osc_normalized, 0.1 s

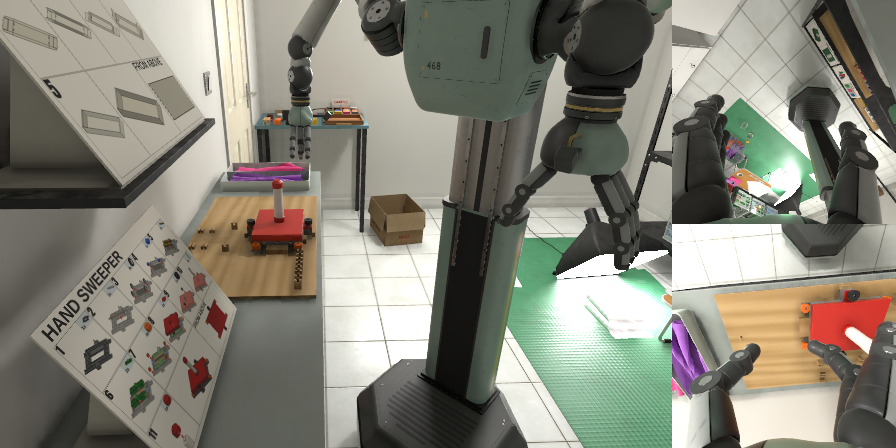R 100 -544 1030, 4 2 -100, 70 72 4, 55, tips 0 -37 144, 23 100 132, 0 35 146, -23 102 129. L 455 359 1159, 0 0 -100, 0 -100 0, 126, tips 0 76 145, 23 -74 147, 0 -74 147, -23 -74 147. Base. Camera 1032 502 1400, -66 -63 -41, -69 72 0

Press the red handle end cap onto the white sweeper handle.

[-0.056, -0.021, 0.003, 0.000, 0.000, 0.000, 0.12, 0.000, 0.000, 0.000, 0.000, 0.000, 0.000, 0.000, 0.000, 0.000, 0.000, 0.000, 0.000, 0.000, 0.000, 0.000, 0.000, 0.000, 0.000, -1.00, 0.000, 0.000, 0.000, 0.000, 0.000, 0.000, 0.000, 0.000, 0.000, 0.000, 0.000, 0.000, 0.000, 0.000, 0.000]
